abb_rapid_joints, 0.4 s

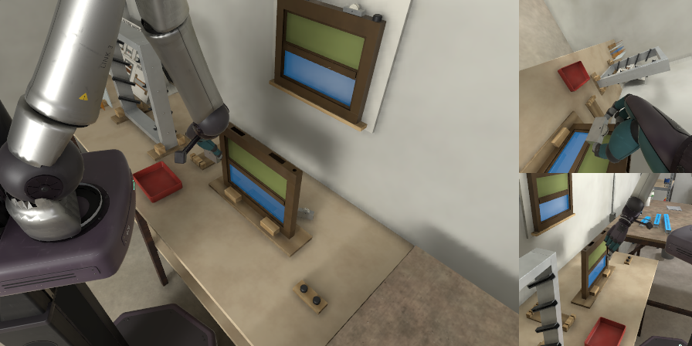R joints -17 35 13 126 -94 -33 -10, 328 285 259, 35 25 -90, -60 80 -1, 30, tips 15 14 124, 15 74 125, 6 45 63, -10 43 56, -22 41 51. Torso joints 820. Camera 316 -446 845, 15 72 -68, 98 -20 0
MoveAbsJ [-17.0,35.1,13.0,126.4,-93.6,-33.0,-9.5], vmax, fine, tool0;
g_MoveTo 30.3;
Set_thumb [14.8,14.1,124.5];
Set_index [15.0,74.2,125.3];
Set_middle [6.5,44.6,63.0];
Set_ring [-10.1,42.9,56.0];
Set_little [-21.7,41.4,51.4];
Set_torso [820.3];

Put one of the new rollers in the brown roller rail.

MoveAbsJ [-22.7,30.9,8.9,113.4,-108.8,-34.7,19.8], vmax, fine, tool0;
g_MoveTo 15.0;
Set_thumb [16.4,35.8,120.5];
Set_index [17.7,51.6,119.8];
Set_ring [-10.4,42.4,56.2];
Set_little [-21.0,40.5,52.2];
